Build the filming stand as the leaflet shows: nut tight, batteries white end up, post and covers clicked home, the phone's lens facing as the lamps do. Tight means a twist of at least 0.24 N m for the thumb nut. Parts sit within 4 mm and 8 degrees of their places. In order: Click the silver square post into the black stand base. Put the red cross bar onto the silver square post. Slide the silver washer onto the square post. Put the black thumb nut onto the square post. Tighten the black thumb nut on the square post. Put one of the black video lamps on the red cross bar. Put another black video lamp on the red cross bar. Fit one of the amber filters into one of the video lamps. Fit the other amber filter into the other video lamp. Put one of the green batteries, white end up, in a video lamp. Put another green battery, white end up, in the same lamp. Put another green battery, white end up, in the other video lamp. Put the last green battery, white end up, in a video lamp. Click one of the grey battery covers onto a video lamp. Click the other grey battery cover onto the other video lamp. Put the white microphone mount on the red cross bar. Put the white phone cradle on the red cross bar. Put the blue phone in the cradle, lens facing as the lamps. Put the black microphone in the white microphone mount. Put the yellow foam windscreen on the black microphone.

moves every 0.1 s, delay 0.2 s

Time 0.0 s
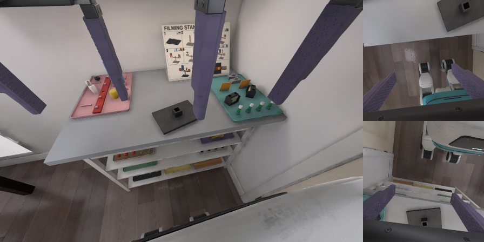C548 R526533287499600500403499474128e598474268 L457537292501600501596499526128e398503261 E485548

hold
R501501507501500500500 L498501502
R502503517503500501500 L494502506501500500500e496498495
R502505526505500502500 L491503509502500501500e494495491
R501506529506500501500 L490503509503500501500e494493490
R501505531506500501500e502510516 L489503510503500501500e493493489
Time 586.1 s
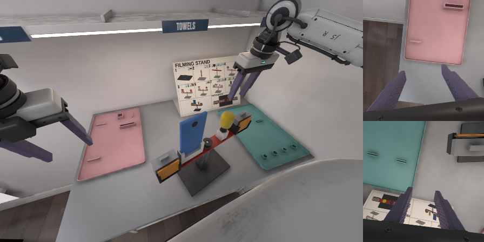C545 R560573359493599515408499461051e618526299 L425575294491598516584499555082e381520230 E475545

hold
hold
hold
hold
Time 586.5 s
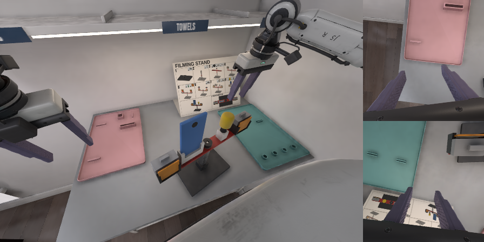C545 R560573358493599515408499461051e618526299 L425575294491598516584499555082e381519230 E475545

hold
hold
hold
hold
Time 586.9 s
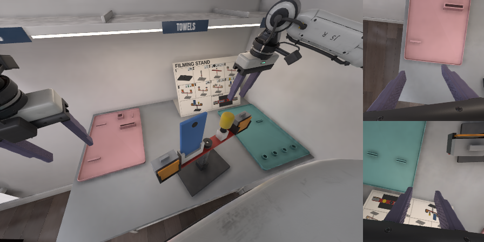C545 R560573359493599515408499461051e618526299 L425575294491598516584499555082e381519230 E475545

done
